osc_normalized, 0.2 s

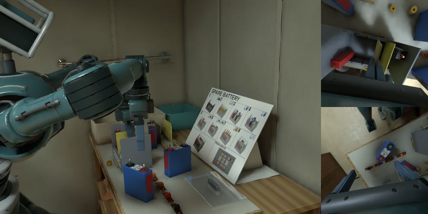R 366 -209 1003, -1 0 -100, 22 98 0, 110. L 408 104 902, 5 0 -100, -1 -100 0, 2. Base. Camera 158 -999 1289, 32 92 -23, 94 -34 -5

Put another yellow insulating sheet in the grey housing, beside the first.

[0.000, 0.000, 0.000, 0.000, 0.000, 0.000, -1.00, 0.004, -0.009, 0.001, -0.008, 0.009, -0.034, 1.00, 0.000, 0.000, 0.000]
